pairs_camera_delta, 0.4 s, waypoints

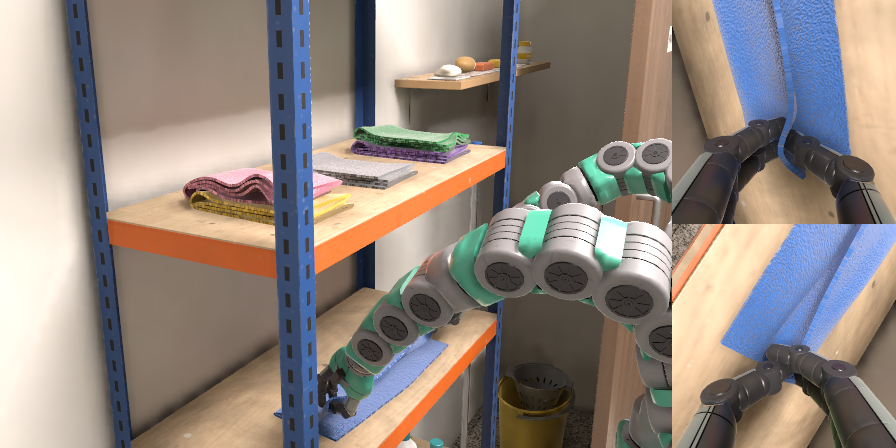R 217 228 1614, -59 77 24, -79 -50 -35, 0, tips 0 2 142, 12 -6 142, -12 6 148. L -10 325 1297, -35 63 69, 48 75 -45, 0, tips 0 6 145, 12 -3 147, -12 -7 148. Camera 1671, -1 -96 -28

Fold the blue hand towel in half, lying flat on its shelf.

R: position x=+10 y=+11 z=-4 rotation rx=+0.0 ry=+0.3 rz=-1.0 thumb thumb_x=+0 thumb_y=+23 thumb_z=-17 index index_x=+0 index_y=-17 index_z=-11 middle middle_x=+0 middle_y=-27 middle_z=-16 | L: position x=+8 y=+9 z=-3 rotation rx=-0.9 ry=+0.3 rz=-0.8 thumb thumb_x=+0 thumb_y=-32 thumb_z=-22 index index_x=+0 index_y=+26 index_z=-16 middle middle_x=+0 middle_y=+28 middle_z=-16
